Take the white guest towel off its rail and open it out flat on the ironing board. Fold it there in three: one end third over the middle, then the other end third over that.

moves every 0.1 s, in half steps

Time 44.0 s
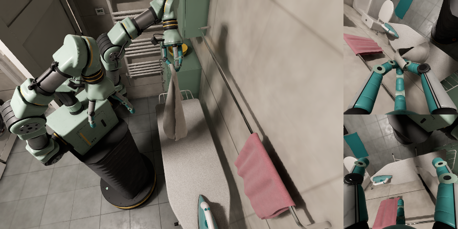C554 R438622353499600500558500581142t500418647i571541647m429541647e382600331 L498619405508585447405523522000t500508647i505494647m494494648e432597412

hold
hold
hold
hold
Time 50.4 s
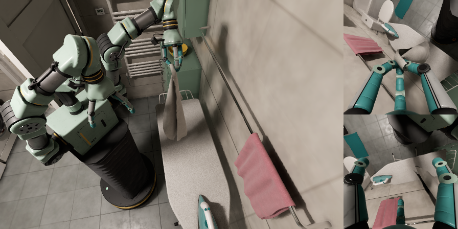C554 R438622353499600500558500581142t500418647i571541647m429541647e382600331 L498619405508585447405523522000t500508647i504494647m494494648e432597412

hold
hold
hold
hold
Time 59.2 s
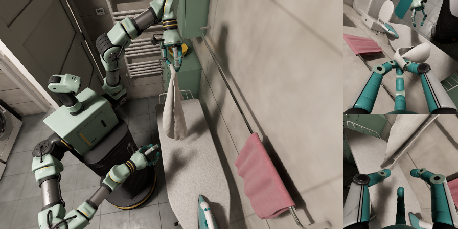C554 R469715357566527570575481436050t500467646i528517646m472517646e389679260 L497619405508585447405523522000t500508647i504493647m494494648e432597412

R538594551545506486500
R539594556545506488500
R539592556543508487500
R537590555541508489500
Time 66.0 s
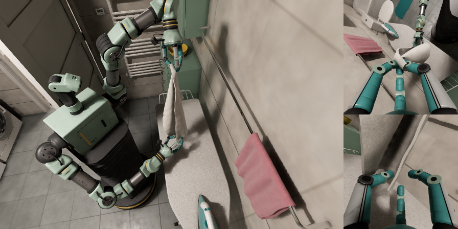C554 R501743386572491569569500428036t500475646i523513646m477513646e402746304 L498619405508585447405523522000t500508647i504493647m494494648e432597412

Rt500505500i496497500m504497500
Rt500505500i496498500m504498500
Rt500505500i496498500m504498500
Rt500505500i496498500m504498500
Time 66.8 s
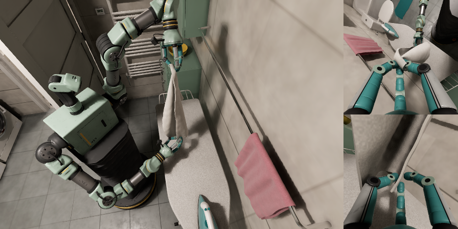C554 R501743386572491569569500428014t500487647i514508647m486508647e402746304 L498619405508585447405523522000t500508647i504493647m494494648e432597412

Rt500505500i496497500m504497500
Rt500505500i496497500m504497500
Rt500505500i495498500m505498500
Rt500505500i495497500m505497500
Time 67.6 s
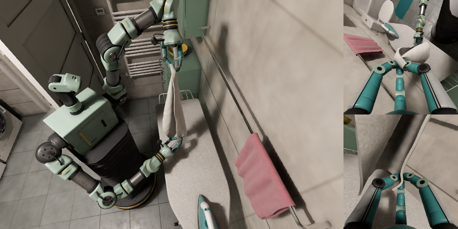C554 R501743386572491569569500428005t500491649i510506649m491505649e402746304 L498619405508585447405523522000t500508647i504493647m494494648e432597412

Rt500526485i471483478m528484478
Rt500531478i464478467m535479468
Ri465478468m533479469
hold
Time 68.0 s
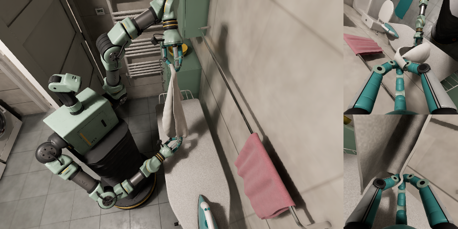C554 R501743386572491569569500428000t500494648i506508648m494506647e402746304 L498619405508585447405523522000t500508647i504493647m494494648e432597412

Ri467478469m532479470
hold
Ri473476471
hold
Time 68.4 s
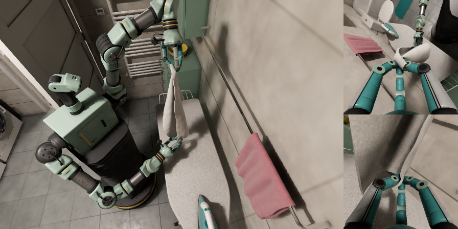C554 R501743386572491569569500428000t500494648i502509647m494506647e402746304 L498619405508585447405523522000t500508647i504493647m494494648e432597412

hold
hold
hold
hold
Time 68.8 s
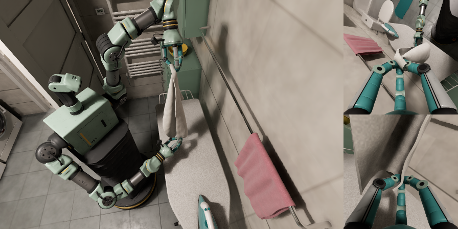C554 R501743386572491569569500428000t500493648i502509647m493506647e402746304 L498619405508585447405523522000t500508647i504493647m494494648e432597412

hold
hold
hold
hold
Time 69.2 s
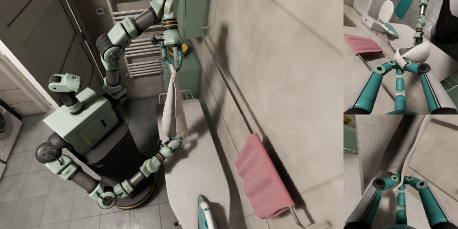C554 R501743386572491569569500428000t500493648i502509647m493506647e402746304 L498619405508585447405523522000t500508647i504493647m494494648e432597412

hold
hold
hold
hold
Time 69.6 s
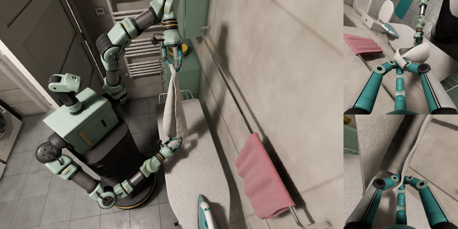C554 R501743386572491569569500428000t500493648i502509647m493506647e402746304 L498619405508585447405523522000t500508647i504493647m494494648e432597412

hold
hold
hold
hold
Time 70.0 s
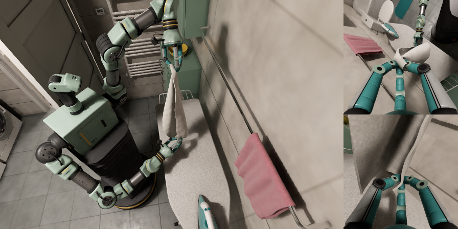C554 R501743386572491569569500428000t500493648i502509647m493506647e402746304 L498619405508585447405523522000t500508647i504493647m494494648e432597412

hold
hold
R502490490496500499500 L496502509500496498500
R505480481490502498500 L496508522500494498500
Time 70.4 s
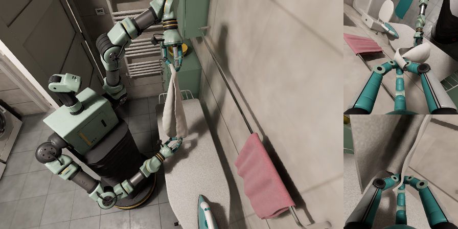C554 R501742386572491569569500428000t500493648i502509647m493506647e402746304 L498620406509585448405523521000t500508647i504493647m494494648e432597412

R512466468483502495500 L496516536501490496500
R515458460477502494500 L496522546503486496500
R519450453473502493500 L497526554503484496500e499500494
R521448449470504495500 L498530559503482496500
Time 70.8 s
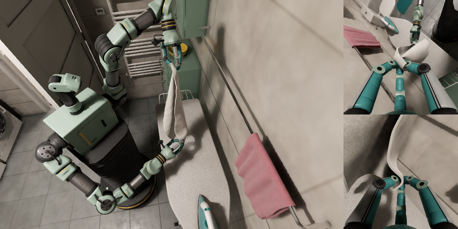C554 R504736379573498569568488427000t500493648i502509647m493505648e405737296 L498624413515585449404525514000t500508647i505493647m494494648e431597411

R519446449470504495500 L497532560503482496500
R519446451470504495500 L497536560503480494500
R521448451470504495500 L499538561503480494500
R521448453470504495500 L500540557503480494500
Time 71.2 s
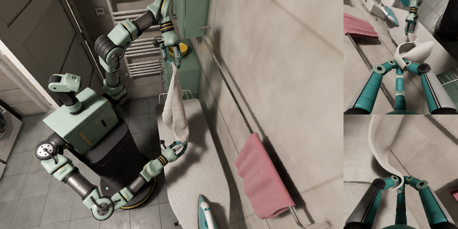C554 R508729371574507566566475429000t500493648i502508647m493505648e410721287 L499630423522585452404527504000t500508647i505493647m494494648e431597409

R520452455470502495500 L500540557503480496500
R520454457470502495500 L500542555503482494500
R519456461468502494500 L501544553503482494500
R519456463468502494500 L503548551503482494500e526512488
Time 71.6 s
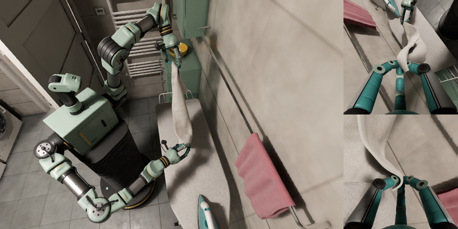C554 R512722365576515564564461434000t500493648i502508646m493505648e413704283 L500638432529585456405530495000t500508647i505493647m494494648e434598408

R518458465468502496500 L504550547505484495500
R518460467470502497500 L504550545505484495500
R519464471470500497500 L505550543505486493500
R519466475470500497500 L505552543505488493500
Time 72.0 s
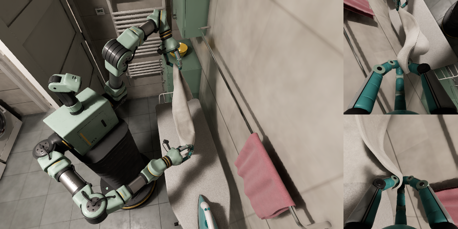C554 R515716359576524560563449441000t500493648i502508646m492505648e415687282 L501646440536585460407533487000t500508647i505494647m495494648e438600406

R520468477468498496500 L507552542505490493500
R520468477468498496500 L507554540505492493500
R520468477468496496500 L506556538506492491500e535516498
R518468477470496499500 L504558537506494491500
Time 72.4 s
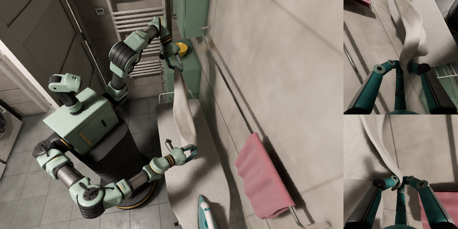C554 R519712356576533556562438452000t500494648i501508646m492505648e417672285 L504656446541584464409538484000t500508647i505493647m495494648e444603406

R518468479470496499500 L504558535508494491500
R518468479470496499500i473477472 L504558535508496491500
R518470481470496499500 L504560533508496491500
R518470481470494499500 L505560531506498491500
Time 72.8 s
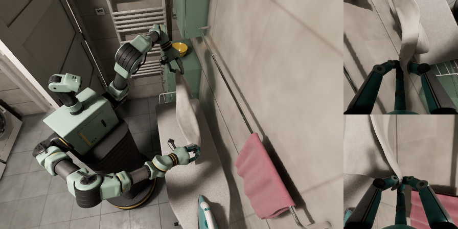C554 R523708352575542552563431464000t500494648i501509646m492505648e419659292 L505666452546583468411543483000t500508647i505493647m494494648e449605407

R518472481469494501500 L505560529505498493500
R516472480469494501500 L507560530507498493500e540520513
R515474484469494501500 L507562528507498493500
R515474484469494501500 L505564527508498491500
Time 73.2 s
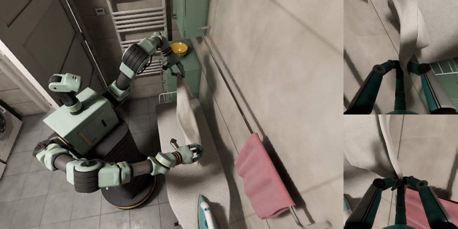C554 R526704349573550547564426479000t500494648i501509646m492505648e420648301 L507676457549582472413547484000t500508647i505493647m494494648e455608409

R515476486470494499500 L506564525508498491500
R513478486470494499500 L506564523508498491500
R513480486470494499500 L506564521506498491500
R511480486469494501500 L504564521506498491500
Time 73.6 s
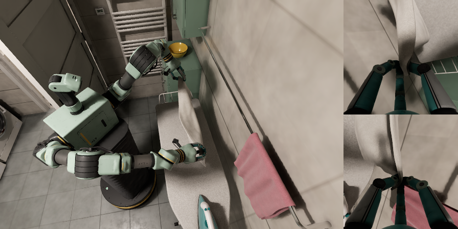C554 R529702347571557540564424494000t500494648i501509646m492504648e421642309 L509687461554581475416551485000t500508647i505493647m494494648e462611412

R510482490469494501500 L503564519505498493500e539526523
R508484491472494499500 L503560517505498493500e537526519
R505488495476496500500 L502550513505498495500
R503490494482498499500e508502524 L501538508505498495500
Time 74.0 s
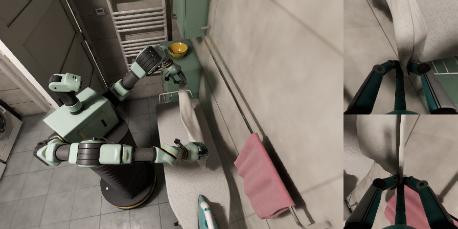C554 R531700345570563533565424508000t500494648i500509646m492504648e422639317 L510697464557579478418555486000t500508647i505493647m494494648e467615416

R499494496488498500500t500529480 L499522504
L498510502
R496496497
hold
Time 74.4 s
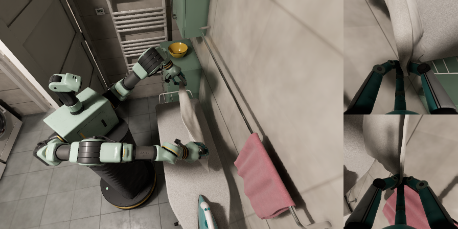C554 R531700345570564531564424511000t500494648i500509646m491504648e422639318 L510699464558579479418556486000t500508647i505493647m494494648e469617417

hold
hold
hold
hold
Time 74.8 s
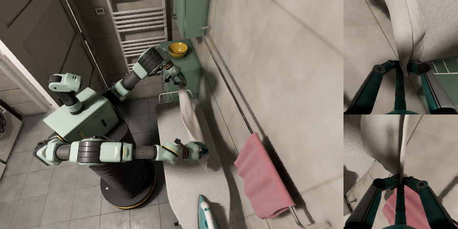C554 R531700345570564531564424511000t500494648i500509646m491504648e422639319 L510699465557579479418556486000t500508647i505493647m494494648e469617417

hold
hold
hold
hold
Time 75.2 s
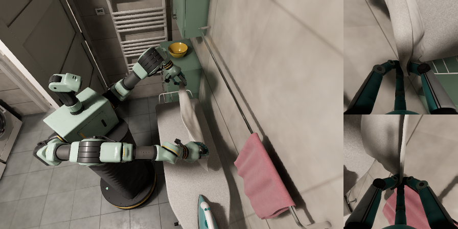C554 R531700345570564531564424511000t500494648i500509646m491504648e422639319 L510699464557579479418556486000t500508647i505493647m494494648e469617417

hold
hold
hold
hold
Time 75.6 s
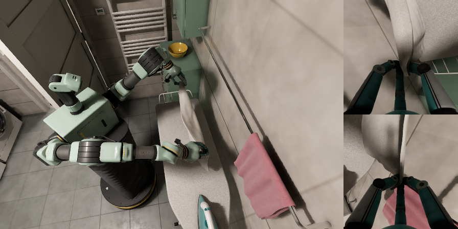C554 R531700345570564531564424511000t500494648i500509646m491504648e422639319 L510699464557579479418556486000t500508647i505493647m494494648e469617417

hold
hold
hold
hold
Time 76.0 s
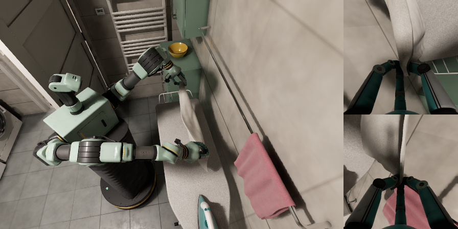C554 R531700345570564531564424511000t500494648i500509646m491504648e422639319 L510699464557579479418556486000t500508647i505493647m494494648e469617417

R500502498500500498500 L502500500
R507506495501500494500 L508506499498500498500
R516514493501500492500 L516512501499500496500
R522518490502500490500 L522518502
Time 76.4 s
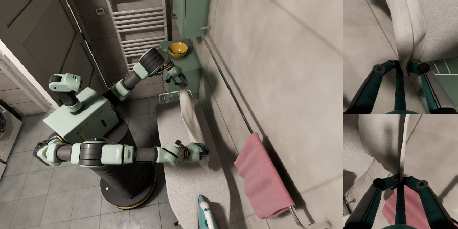C554 R533701344572562532563423511000t500494648i500509646m491504648e423641318 L512701465558578478419557486000t500508647i505493647m494494648e471618417

R528520489502500488500 L528520503501500494500
R530522489502500486500 L530522501
R530522489502500486500 L530522501501500494500
R530524489502500486500 L530524501501500494500
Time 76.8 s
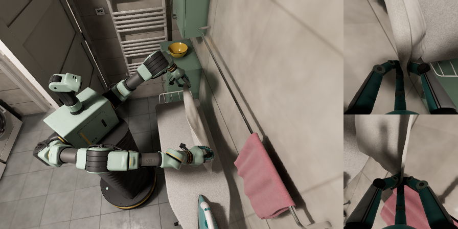C554 R539705343576557532557419510000t500494648i500509646m491504648e426648315 L518705465560577479420558486000t500508647i505493647m494494648e475622418

R531524487502502486500 L530524501501500494500
R531524487502502486500 L530524503501500494500
R530524489502500486500 L530522503
R530524489502500486500 L528520503501500494500
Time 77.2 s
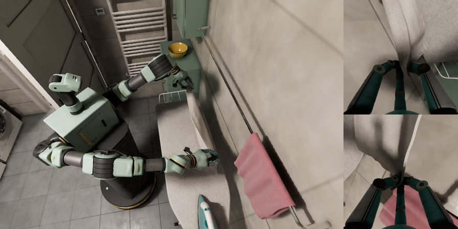C554 R545709341579551533551415508000t500494648i500509646m491504648e429658314 L523709465562576479422560486000t500508647i505493647m494494648e479626419

R524520492502500488500 L522516500
R518514491502500490500 L516512501
L508506501
R500500498 L502502500
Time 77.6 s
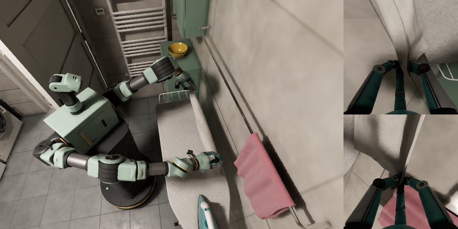C554 R548712339582547534547412508000t500494648i500509646m491504648e431666313 L526712465563575479422562487000t500508647i505493647m494494648e481629419

hold
hold
hold
hold
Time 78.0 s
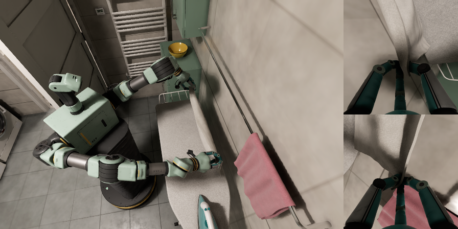C554 R548712340582547534547412508000t500494648i500509646m491504648e431666313 L526712465563575479423562487000t500508647i505493647m494494648e482630419

hold
R494498499
hold
R492496499
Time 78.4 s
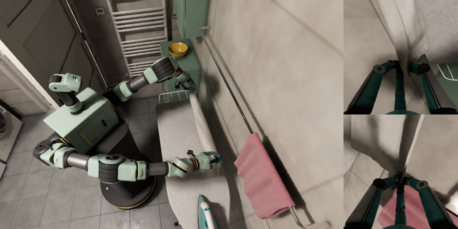C554 R549712340582547534547412508000t500494648i500509646m491504648e431667313 L527712465563575479423562487000t500508647i505493647m494494648e482630419

R492496499
hold
hold
hold
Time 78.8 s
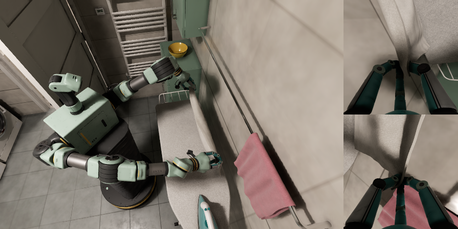C554 R548712339582547534547412508000t500494648i500509646m491504648e431666313 L527712465563575479423562487000t500508647i505493647m494494648e482630419

hold
hold
hold
hold
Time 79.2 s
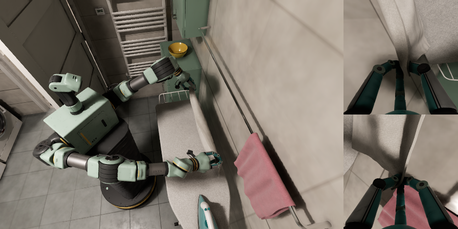C554 R548712339582547534547412508000t500494648i500509646m491504648e431666313 L527712465563575479423562487000t500508647i505493647m494494648e482630419

hold
hold
hold
hold
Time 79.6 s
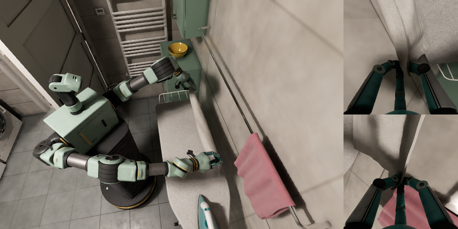C554 R548712339582547534547412508000t500494648i500509646m491504648e431666313 L527712465563575479423562487000t500508647i505493647m494494648e482630419

hold
hold
hold
hold
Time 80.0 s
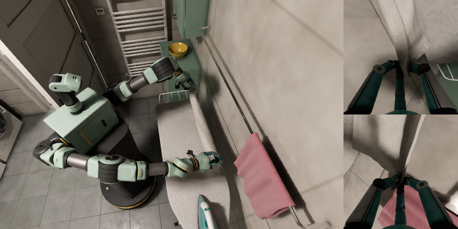C554 R548712339582547534547412508000t500494648i500509646m491504648e431666313 L527712465563575479423562487000t500508647i505493647m494494648e482630419

R492498501
R486502498 L488502500498502500500
R476510496500502502500 L476508500e499496518
R463516491 L462518497496504501500
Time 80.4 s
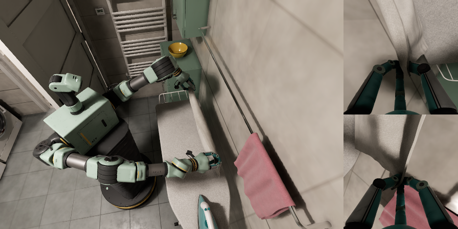C554 R547713339582547533548412508000t500494648i500509646m491504648e430666312 L525713465563575478422562487000t500508647i505493647m494494648e482629420

R451524489499500504500 L452526496494504501500
R445530488499500506500 L446534497494504501500
R443538488499500508500 L444540494493504503500
R445544490497500508500 L446544495493506503500
